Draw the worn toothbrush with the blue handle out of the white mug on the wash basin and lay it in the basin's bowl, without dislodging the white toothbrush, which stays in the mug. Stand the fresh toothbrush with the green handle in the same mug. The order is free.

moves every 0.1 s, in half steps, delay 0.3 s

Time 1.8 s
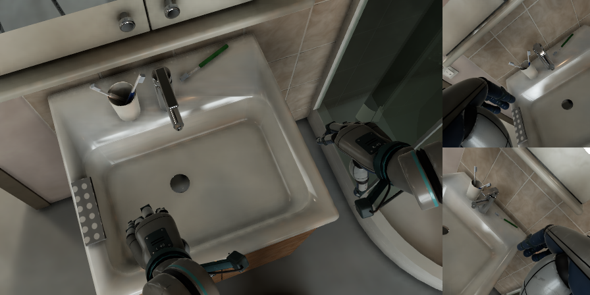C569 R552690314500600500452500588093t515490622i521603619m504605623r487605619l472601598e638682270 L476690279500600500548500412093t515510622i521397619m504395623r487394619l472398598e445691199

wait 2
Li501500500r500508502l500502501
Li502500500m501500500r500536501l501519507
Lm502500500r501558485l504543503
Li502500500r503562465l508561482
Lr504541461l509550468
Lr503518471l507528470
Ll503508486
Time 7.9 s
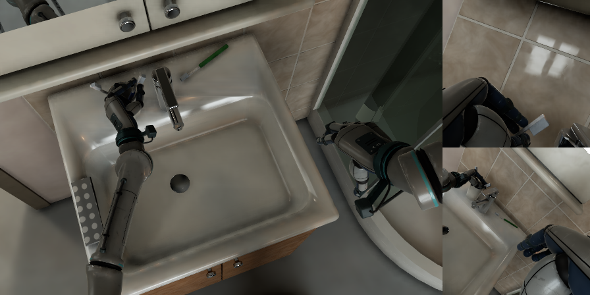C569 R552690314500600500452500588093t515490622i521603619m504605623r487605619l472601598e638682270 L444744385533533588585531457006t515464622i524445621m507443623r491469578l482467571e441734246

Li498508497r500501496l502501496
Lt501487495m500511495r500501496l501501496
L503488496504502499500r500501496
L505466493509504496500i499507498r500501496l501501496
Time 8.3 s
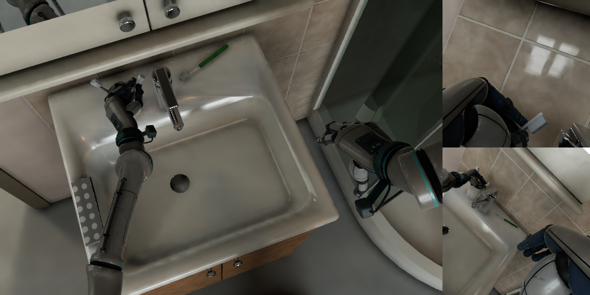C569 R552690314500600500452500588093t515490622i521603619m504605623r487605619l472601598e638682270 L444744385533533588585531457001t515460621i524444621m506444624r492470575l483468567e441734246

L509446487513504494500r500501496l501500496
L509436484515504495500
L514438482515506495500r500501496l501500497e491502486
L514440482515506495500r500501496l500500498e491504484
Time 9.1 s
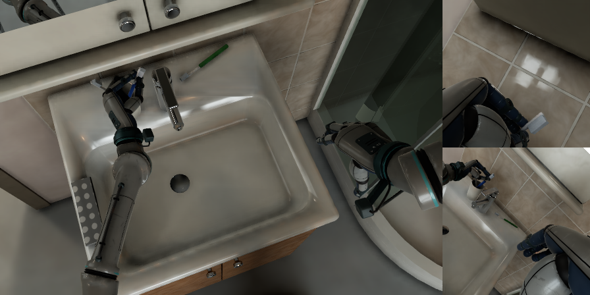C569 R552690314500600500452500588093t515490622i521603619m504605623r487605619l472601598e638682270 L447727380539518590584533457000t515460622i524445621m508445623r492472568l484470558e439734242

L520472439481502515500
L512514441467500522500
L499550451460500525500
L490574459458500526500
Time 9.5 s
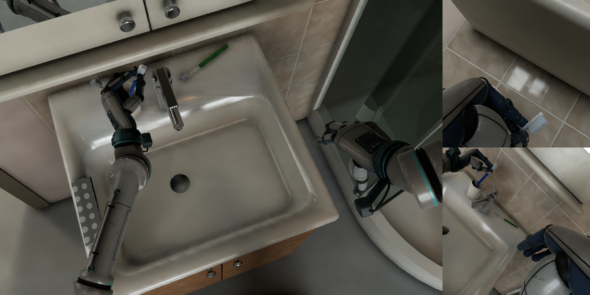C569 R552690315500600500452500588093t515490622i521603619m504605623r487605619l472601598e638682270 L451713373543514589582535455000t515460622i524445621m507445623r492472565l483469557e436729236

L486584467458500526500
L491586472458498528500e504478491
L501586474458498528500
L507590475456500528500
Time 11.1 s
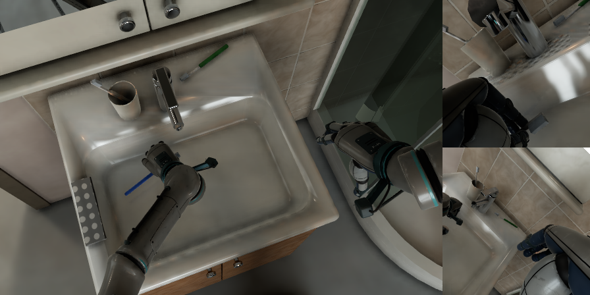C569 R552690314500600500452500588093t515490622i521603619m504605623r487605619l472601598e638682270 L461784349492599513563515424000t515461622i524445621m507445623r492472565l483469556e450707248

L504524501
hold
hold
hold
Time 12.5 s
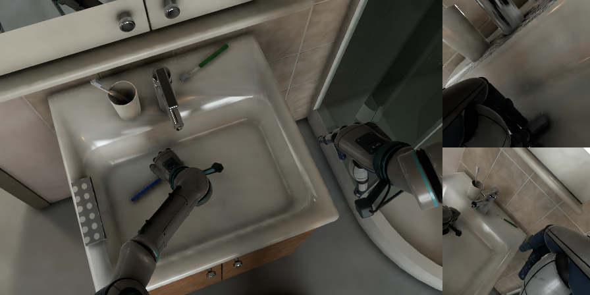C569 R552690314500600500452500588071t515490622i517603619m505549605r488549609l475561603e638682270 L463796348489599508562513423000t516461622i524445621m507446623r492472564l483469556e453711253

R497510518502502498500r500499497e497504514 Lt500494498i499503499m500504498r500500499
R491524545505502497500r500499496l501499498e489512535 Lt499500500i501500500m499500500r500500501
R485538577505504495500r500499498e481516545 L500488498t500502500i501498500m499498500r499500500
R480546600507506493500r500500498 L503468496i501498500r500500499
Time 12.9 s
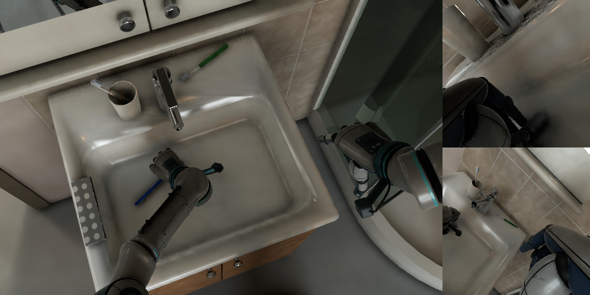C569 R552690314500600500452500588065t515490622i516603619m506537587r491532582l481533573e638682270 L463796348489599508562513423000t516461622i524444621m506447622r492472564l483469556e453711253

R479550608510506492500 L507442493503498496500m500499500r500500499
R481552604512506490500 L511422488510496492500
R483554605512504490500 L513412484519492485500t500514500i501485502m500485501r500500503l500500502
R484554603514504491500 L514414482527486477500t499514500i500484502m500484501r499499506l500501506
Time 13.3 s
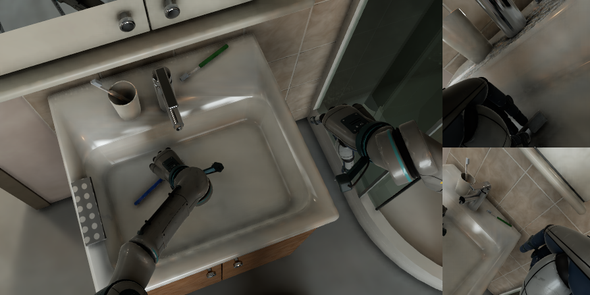C569 R549697330504600504454498589065t515490622i516603619m506537587r491531579l482532571e634685278 L463792348489599508562514423005t516463622i525442621m505445622r492472564l483469556e453709252

R482554602516504491500 L512420482532482472500t499513500i499485501m501486500l500501508e463496442
R481554604516504489500 L510424482534482470500t499505500i499494500m501493500r499498509l500500506
R484552603519500485500 L509432485534484472500t500505500i499495500m501494500l500499504
R488554604523498484500 L510436490536484470500t500501500i499502500m501499500r500498506l500499503
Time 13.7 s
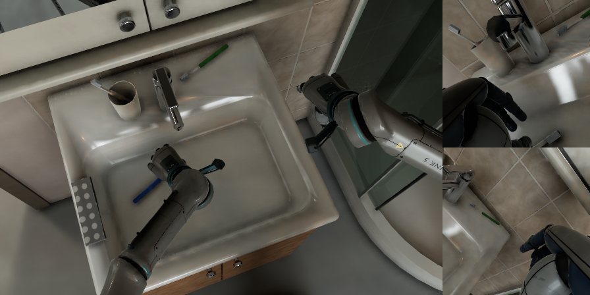C569 R545708353511599512457494590065t515490622i516603619m506537587r491532579l482532570e625686286 L466775345498598521568517429024t516472622i525431623m505434623r492472567l483469558e448703242

R488558604526496483500 L513438494536482470500t500504500i499499500m501497500l500498507
R483560598528492481500 L516440501534482470500t500501500i500502500m500500499r500499502
R479560598531488478500 L517442507534484470500t500502500i500498500m500498500
R474560599532482474500 L518444512536484470500i500499500
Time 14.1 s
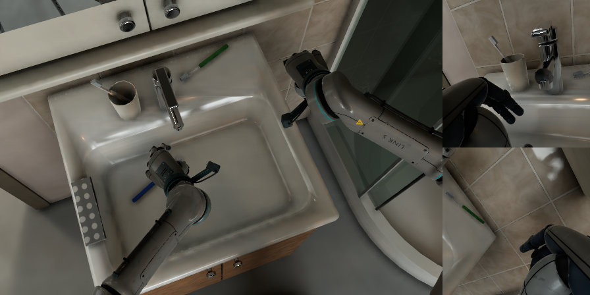C569 R542720376522595524457487589065t515490622i516603619m506537587r491532579l482532570e614690294 L469758343515586548581518444039t515479622i524424623m506426623r491470576l483469565e441704231

R466558587532478472500 L519448516536484470500t500502500i500498500m500498500l500500501
R461556576532476470500 L520446520536484470500t500501500i500499500m500499500
R455552562530472471500 L522446521536484470500t500501500m500499500
R450550549528470471500 L522446523537484469500
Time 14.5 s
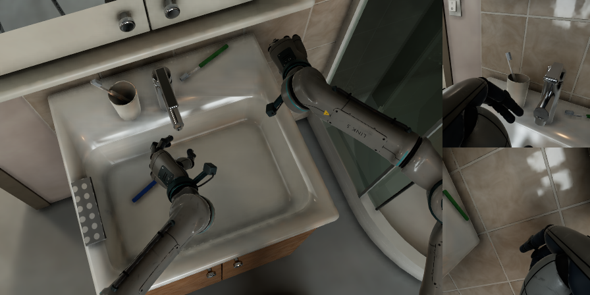C569 R538731395532585542449478583065t515490622i516603619m506537587r491532579l482532570e602698301 L472746344523569569590513457040t515480622i524425623m506425623r491468578l482468570e439706227

R444548536526468471500 L523446527537484469500t500501500e512506533
R438544524522466470500e449530502 L525446529536484470500
R434544515520464469500e444522495 L526446532536484470500i500499500m500499500
R431542507518464471500e444524493 L526446534536484470500
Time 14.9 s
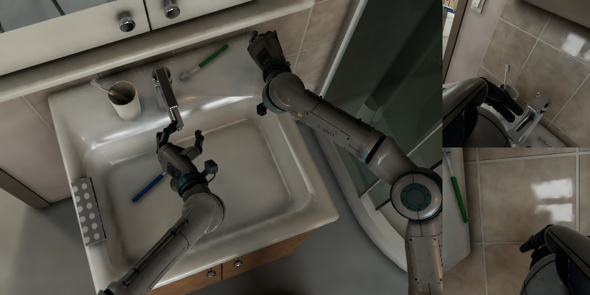C569 R528744413539562568427476564065t515490622i516603619m506537587r491532579l482532570e591709306 L478732350526538589596500472043t515481622i524423623m506423623r491468579l482468570e440706231

R432542503518464471500e446532493 L524454533534486472500
R431544501516464471500e447538490 L519460528529488477500
R439536498513470476500e453538491 L509476516517492485500
R448526494512476482500e463534493 L503488505
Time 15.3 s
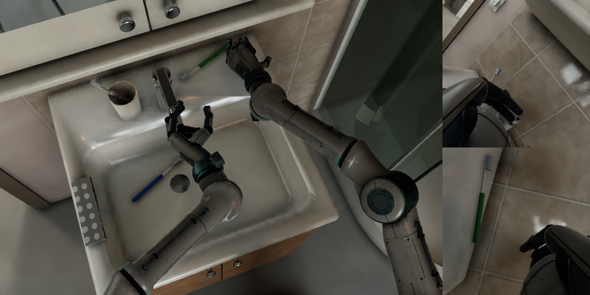C569 R516752417532545583411485543065t515490622i516603619m506537587r491532579l482532570e579715306 L482720356521511597597486481044t515482622i524423623m506423623r491468579l482468570e446706241

R467516493507484487500 L500496500
R486508497503492495500
R498500502
hold
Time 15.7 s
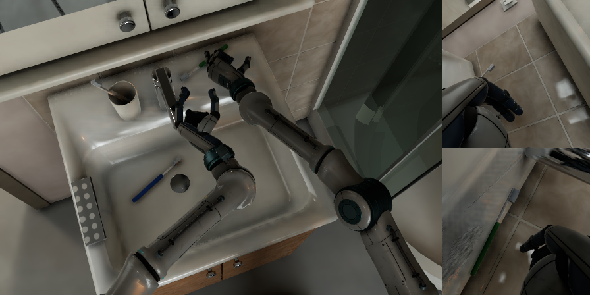C569 R502760417518530594402500519065t515490622i516603619m506537587r491532579l482532570e569723304 L485712362513491599596475485045t515482622i524423623m506422623r491468579l482468570e450706247

hold
R499510504
R502524511 L500500500
R502534513
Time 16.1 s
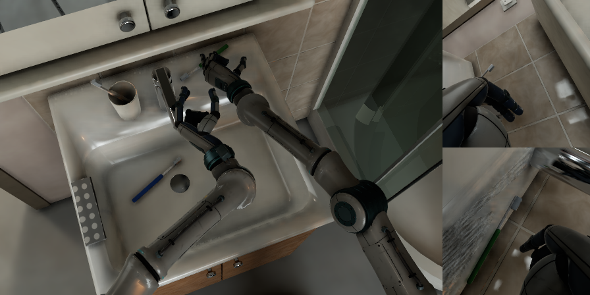C569 R499762416514527595401504514065t515490622i516603619m506537587r491532579l482532570e568724303 L485712362513491599596475485045t515482622i524423623m506422623r491468579l482468570e450706247

R500536512
R500532508
R499526504
R502518502
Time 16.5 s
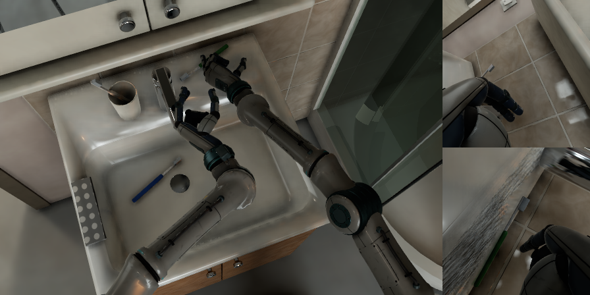C569 R499766418514527595401504514065t515490622i516603619m506537587r491532579l482532570e567730303 L485712361513491599596475485045t515482622i524423623m506422623r491468579l482468570e450706247

hold
hold
hold
R500502498
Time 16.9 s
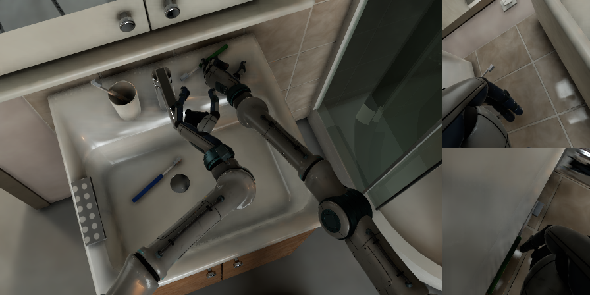C569 R499772419514527595401504514065t515490622i516603619m506537587r491532579l482532570e564737303 L485712361513491599596475485045t515482622i524423623m506422623r491468579l482468570e450706247

R500506498
R505508497500502500500
R518508489496504499500
R528504481494506501500
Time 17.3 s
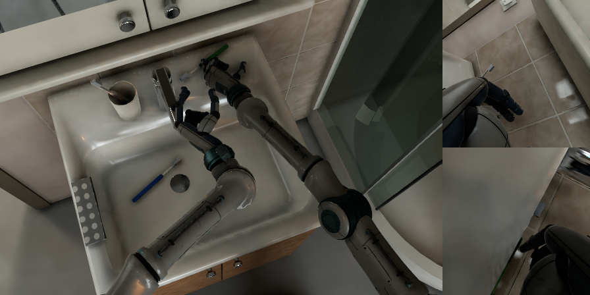C569 R499772419514527595401504514065t515490622i516603619m506537587r491532579l482532570e565737303 L485712361514491599596475485045t515482622i524423623m506422623r491468579l482468570e450706247

R531502476494506501500
R531500476494508501500
R533500476492510500500i502499501
R533502476489510502500
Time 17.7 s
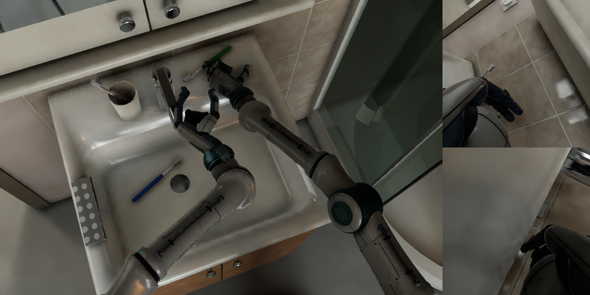C569 R502773417517529594401503517065t515490622i514604618m506537587r491532579l482532570e570730305 L485712361514491599596475485045t515482622i524423623m506422623r491468579l482468570e450706247

R533502476489512502500
R533500476489512502500i502499501
R533500476489512502500
R533502476489512502500
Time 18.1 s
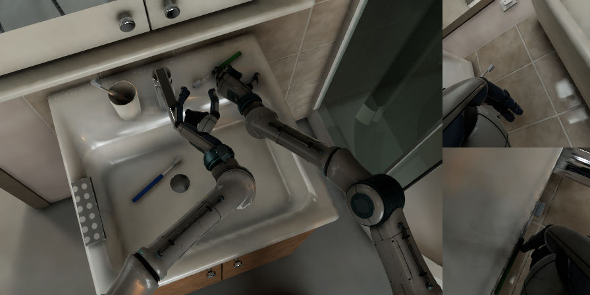C569 R509773411522535591403503523065t515490622i515604618m506537587r491532579l482532570e576719306 L485712361514491599596475485045t515482622i524423623m506422623r491468579l482468570e450706247

R531500476489512502500i502499501
R531500478489512502500
R533500478489512502500
R533500478489510502500i502499501
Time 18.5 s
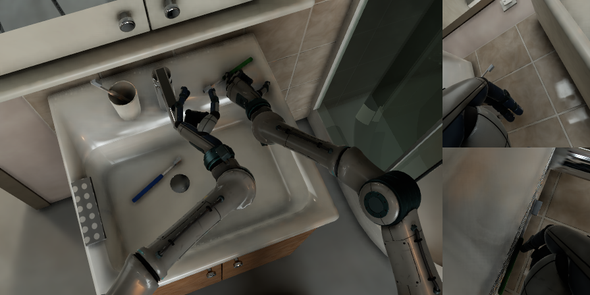C569 R517773406529542586405502531065t515490622i515604618m506537587r491532579l482532570e580710304 L485712361514491599596475485045t515482622i524423623m506422623r491468579l482468570e450706247

R533500478492510500500
R533500478494510501500
R533502478494508501500
R528502481494506501500
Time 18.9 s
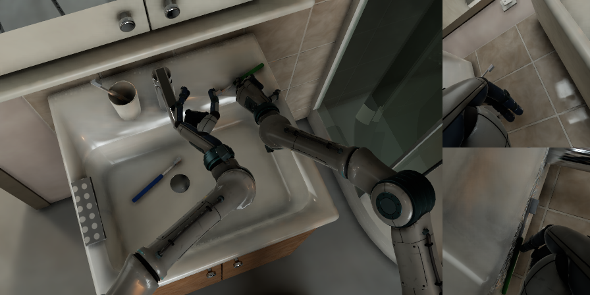C569 R524773401535549580408503538065t515490622i516604618m506537587r491532579l482532570e584703302 L485712361514491599596475485045t515482622i524423623m506422623r491468579l482468570e450706247

R516502489
R507502497498502500500
Ri502498501
hold
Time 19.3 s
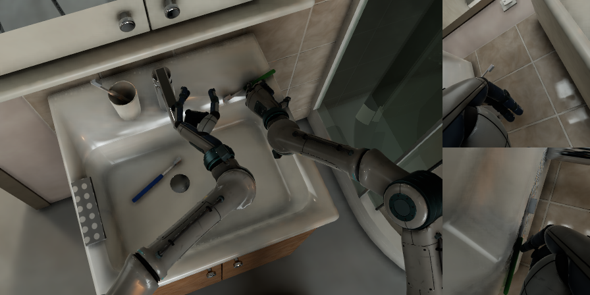C569 R530773396538552576410503543065t515490622i516604618m506537587r491532579l482532570e587698300 L485712361514491599596475485045t515482622i524423623m506422623r491468579l482468570e450706247

R500496502498500500500t500505500i501495502
R499478506495506505500i500495502
R496462509491512513500t500505500
R494464511486516522500t500505500i499496501
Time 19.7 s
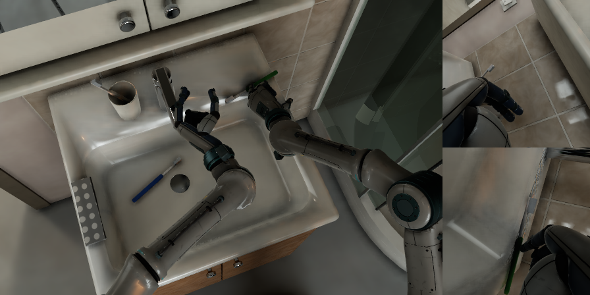C569 R532773395539553575410503544065t515490622i516604618m506537587r491532579l482532570e588698300 L485712361513491599596475485045t515482622i524423623m506422623r491468579l482468570e450706247

R495474513482520527500t500505500i499496501
R497486516480522529500t500505500i500496501
R495494517478522528500t500505500i500496501
R495498517478524530500t500505500i500496501
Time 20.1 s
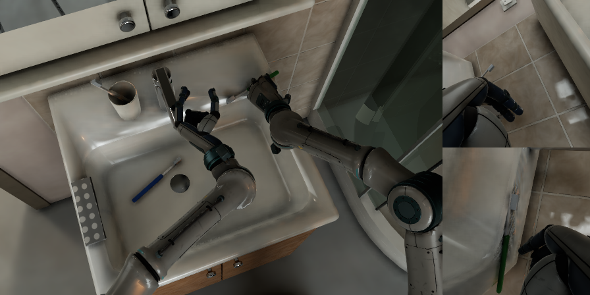C569 R531768396540559570413500549057t515495622i516599620m506537587r491532579l482532570e588696299 L485712362514491599596475485045t515482622i524423623m506422623r491468579l482468570e450706247

R497498516480526531500t500504499i499495499
R499498516480526531500t500504498
R499498516477526532500t500506493i500494493
R498498518477526534500t500508488i500495493
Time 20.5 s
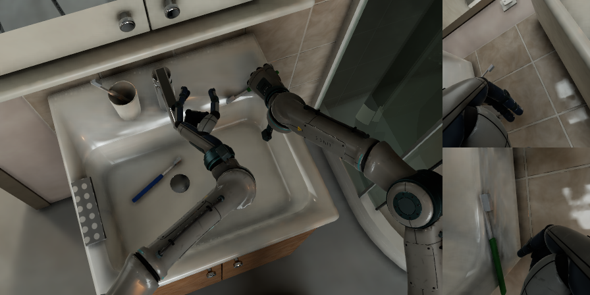C569 R530766399534579550426490566048t515502622i515593621m506537587r491532579l482532570e589700301 L485712362513491599596475485045t515482622i524423623m506422623r491468579l482468570e450706247

R498498520477526534500t501510487i502490485
R498500518477526534500t500506498i500495498r500500499
R498500518477526534500t500510500i501487496m500498496r500499496l501500497
R498498518477528532500t500504497i500497496m499500500r500500499l500501500
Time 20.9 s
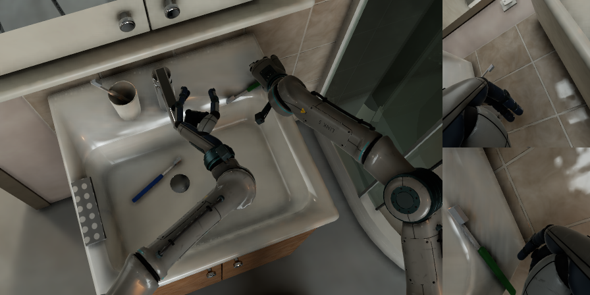C569 R529766402521593530443487581037t515510616i515586617m506537587r491532579l482532570e590707305 L485712361513491599596475485045t515482622i524423623m506422623r491468579l482468570e450706247

R499500516477526532500t501506493i501494493m500500501
R500500512482522527500t500500499i500501500m500500501r500500499l500500501
R502500511488516520500t500499498i500500498m500500501r500500501l500500502
R499500506494508511500t500503498i501493497m500500499r500500499l501500501
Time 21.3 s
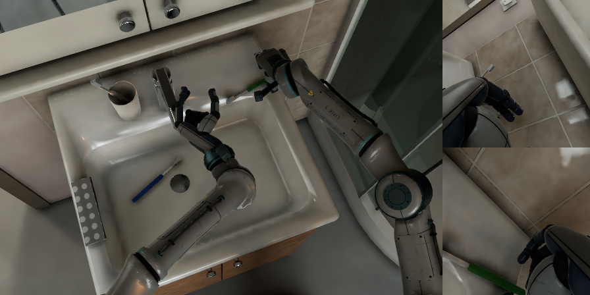C569 R528766406501600510464491593020t516520611i516575610m506535585r491531577l482532568e587715308 L485712361513491599596475485045t515482622i524423623m506422623r491468579l482468570e450706247

Rt501512494i503485492m500499497r500499496l501500498
Rt500500499i500497499m500501500r500500499l500500501
Rt500498499i499504501r500500501
R502502500t501497501i499506503r500500502l500500502
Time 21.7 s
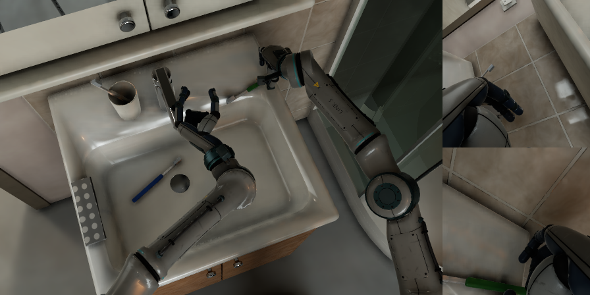C569 R528766407486599500477496597020t516520607i516575607m506536586r491531578l482532570e585720309 L485712362513491599596475485045t515482622i524423623m506422623r491468579l482468570e450706247

R502516498m500500501
R501530496498498500500
R498538498t500504499i501495499m500499499r500500498l501500499
R500536500t500501499i500499500m500500501r500500499l501501500
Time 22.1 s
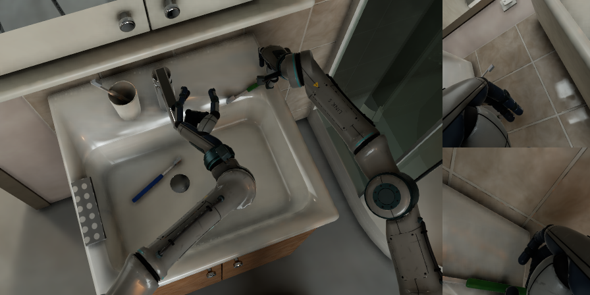C569 R527766407485599500477496597015t516523604i517570605m506536586r491531578l481532570e585720309 L485712361514491599596475485045t515482622i524423623m506422623r491468579l482468570e450706247

R500532500t500504499i500497499m500500499r500500499l501500500
R500524500t500499500i500501500m500500501
R500516498t500499500l500500501
R500504500t500499500
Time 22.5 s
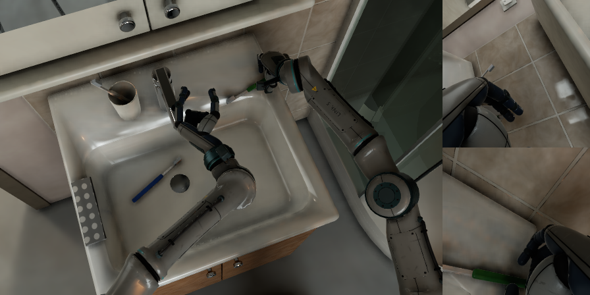C569 R527773407486599499476497597012t517526604i518569605m506536586r491531578l482532570e586723309 L485712361514491599596475485045t515482622i524423623m506422623r491468579l482468570e450706247

hold
hold
hold
R500502500
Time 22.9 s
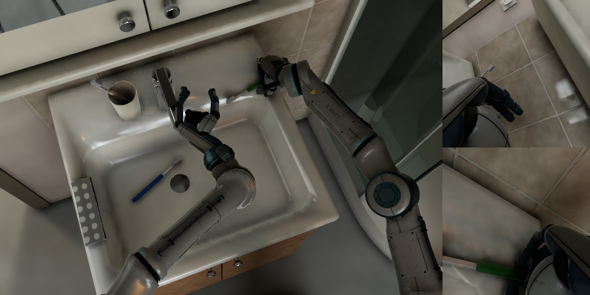C569 R528777407486599499476497597012t517526604i518569605m506536587r492531578l482532570e586724310 L485712362514491599596475485045t515482622i524423623m506422623r491468579l482468570e450706247

hold
R500504500
R500504500t500505500i500496500
hold
Ri500496500
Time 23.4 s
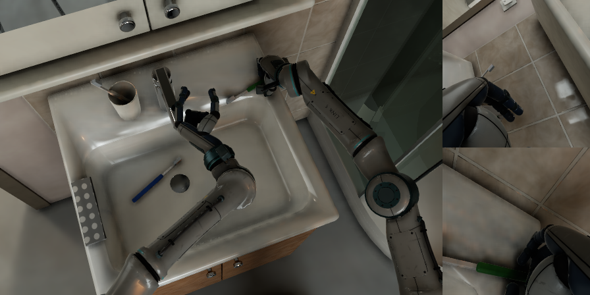C569 R527777407486599499476497597011t517526604i518569605m506536587r492531578l482532570e586724310 L485712361514491599596475485045t515482622i524423623m506422623r491468579l482468570e450706247

Ri500495499
Rt500501500i501495499
Rt500501500i501495499
Rt500502500i501496499
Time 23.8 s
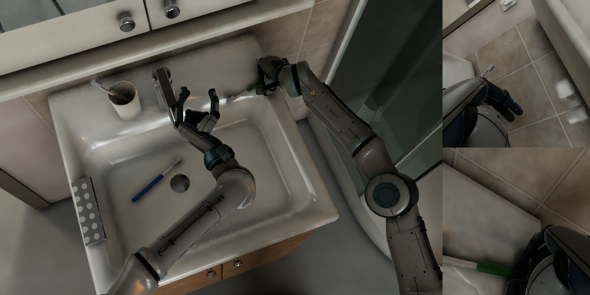C569 R527778407486599499476497597005t517530604i518566605m506536587r492531578l482532570e586724310 L485712361514491599596475485045t515482622i524423623m506422623r491468579l482468570e450706247

Rt500503500i500496499
Rt500504500i500496499
Rt500501500i499500500
R500502500t500501499i500498499m500500498r500499498l501500499
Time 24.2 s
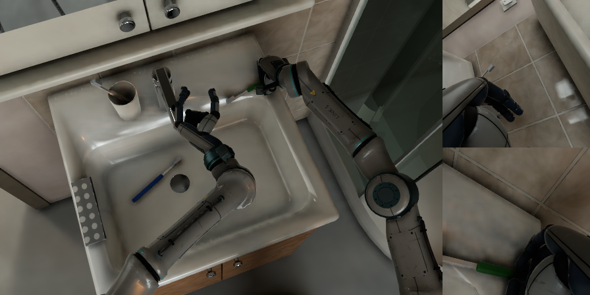C569 R527778407486599499476497597001t517532604i519561604m506536587r492531578l482532570e586724310 L485712361514491599596475485045t515482622i524423623m506422623r491468579l482468570e450706247

R500504500t501502498m500498496r500499496l501499497
R500504500t501503498i501496498m500498496l502499496
R500504500m500498496r500499496l502499496
R500506500t500502499m500498496r500499496l502500497
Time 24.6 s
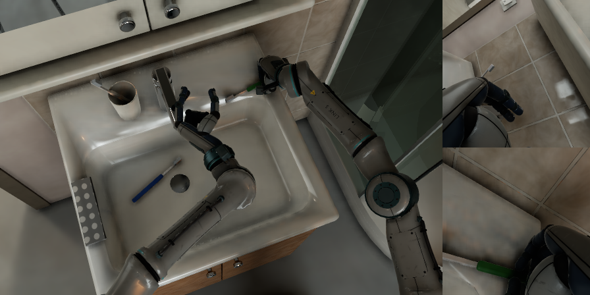C569 R527778407486599499476497597000t517534604i519559604m506536586r492531578l482532570e586724310 L485712361514491599596475485045t515482622i524423623m506422623r491468579l482468570e450706247

Rm500499496r500499496l501500497
Rm500499496r500499496
hold
Rm500500497r500500496l501500498
hold
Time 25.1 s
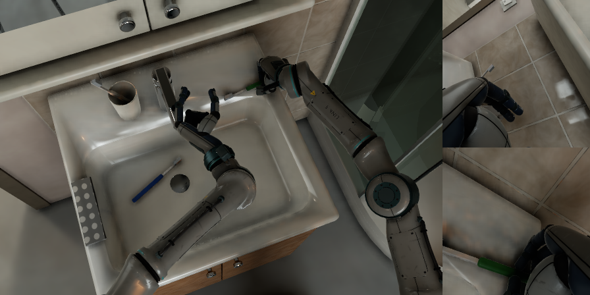C569 R527778407486599500476497597000t518535604i519559604m506533580r492530572l483531564e586724310 L485712361514491599596475485045t515482622i524423623m506422623r491468579l482468570e450706247

hold
R500492500
R500480502 L500502502
R500468502 L498502502500498500500
R498460498t500503499i500497499m500500499 L498500500
R493452493496502507500 L500498498502500498500
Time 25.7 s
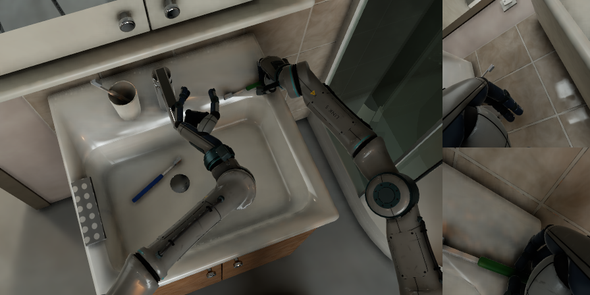C569 R527778406486599499476497597000t518535604i519558603m507533576r492529569l483530561e586724310 L485712361514491599596475485045t515482622i524423623m506422623r491468579l482468570e450706247

R486448487495504517500
R478450479493506527500i501496498 L500502500
R472456474491506533500
R471462474491508535500t500503498 L502500500500498498500
